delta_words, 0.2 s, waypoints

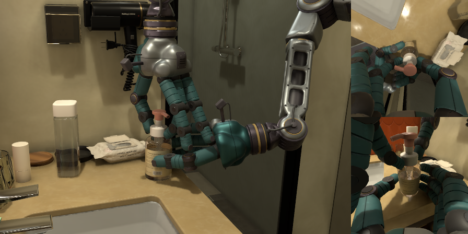R -28 360 945, -98 18 -3, -3 1 100, 65, tips 0 -48 231, 37 44 234, 0 45 234, -37 45 234. L -37 283 944, 0 100 1, -74 -1 67, 41, tips 0 37 231, 37 -127 231, 0 -32 234, -37 -135 229. Camera 424, 0 26 97, 100 -2 0

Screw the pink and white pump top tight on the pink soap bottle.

R right 0 tipaway 0 close 15t500521495i500490498m500489498r500488497 L right 0 close 14t500493498i500503501m500511497r500492495
